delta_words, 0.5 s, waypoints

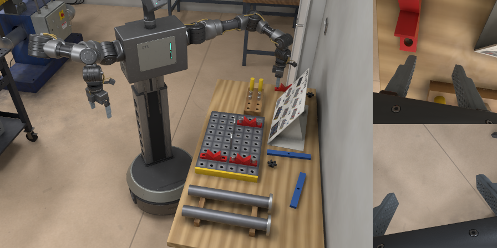R -445 1066 1401, 0 100 0, 76 0 -65, 110. L 534 1301 1953, -1 100 -1, -27 -1 -96, 51. Base. Camera 2238, -2 64 77, 100 3 0

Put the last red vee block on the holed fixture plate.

R right 0 L right 64 down 17 away 36 ccw 4 tipright 1 B500500500
